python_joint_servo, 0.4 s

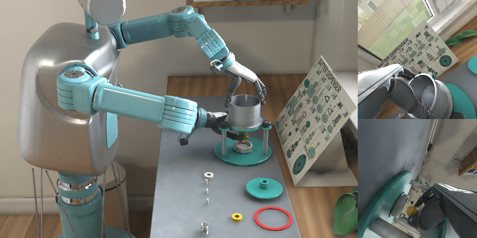R joints 99 22 -118 115 -4 -79 37, 584 -62 74, 83 -41 -38, 45 89 2, 15, tips 15 26 124, 15 67 126, 6 45 63. L joints 117 -2 -94 75 67 -86 86, 590 -66 195, 0 0 -100, -99 -13 0, 96, tips 17 10 124, 21 -106 124, 4 -103 126. Torso joints 200. Base. Camera 448 -1522 865, -4 89 -45, 100 3 -3
right.servo_j([1.725, 0.380, -2.058, 2.010, -0.065, -1.383, 0.653])
right.gripper.move(0.015)
right.move_thumb(0.015, 0.026, 0.124)
right.move_index(0.015, 0.067, 0.126)
right.move_middle(0.006, 0.045, 0.063)
left.servo_j([2.036, -0.037, -1.639, 1.312, 1.174, -1.499, 1.495])
left.gripper.move(0.096)
left.move_thumb(0.017, 0.010, 0.124)
left.move_index(0.021, -0.106, 0.124)
left.move_middle(0.004, -0.103, 0.126)
torso.move(0.200)
base.move(0.000, 0.000, 0.000)

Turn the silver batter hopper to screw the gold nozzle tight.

right.servo_j([1.728, 0.383, -2.055, 2.013, -0.062, -1.382, 0.651])
right.gripper.move(0.000)
right.move_thumb(0.016, 0.038, 0.122)
right.move_index(0.017, 0.056, 0.123)
left.servo_j([1.932, 0.173, -1.514, 1.377, 1.381, -1.108, 0.523])
left.gripper.move(0.080)
left.move_thumb(0.015, -0.001, 0.126)
left.move_index(0.021, -0.097, 0.127)
left.move_middle(0.004, -0.096, 0.126)
